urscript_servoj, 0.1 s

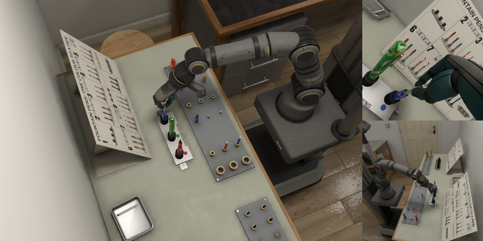R joints 20 15 6 87 10 43 -20, 562 -93 983, 0 -1 -100, 100 0 0, 0, tips 13 30 104, 14 46 106, 6 37 57. Torso joints 432. Base. Camera 776 476 2148, -19 -39 -90, -92 38 3
servoj([0.3464, 0.2533, 0.1052, 1.5167, 0.1768, 0.7481, -0.3474])
rq_move(255)
set_thumb([0.013, 0.030, 0.104])
set_index([0.014, 0.046, 0.106])
set_middle([0.006, 0.037, 0.057])
set_torso([0.432])
set_base([0.000, 0.000, 0.0000])

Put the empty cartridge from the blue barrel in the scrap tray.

servoj([0.3389, 0.2510, 0.1008, 1.4431, 0.1625, 0.8227, -0.3252])
set_thumb([0.013, 0.035, 0.103])
set_index([0.015, 0.042, 0.104])
set_middle([0.005, 0.037, 0.056])
set_base([0.000, 0.000, 0.0001])
